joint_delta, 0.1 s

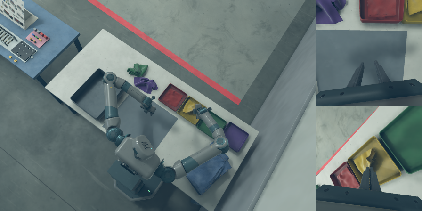R joints 104 30 -124 94 94 -41 107, 713 -119 900, 27 27 -92, -65 -65 -38, 3. L joints 101 48 -112 135 85 -70 94, 438 193 915, 2 -9 -100, 13 -99 9, 40. Torso joints 701. Base. Camera -118 -184 2976, 30 16 -94, 58 -81 5

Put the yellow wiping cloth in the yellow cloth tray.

R491514494519465521522502 B500500500
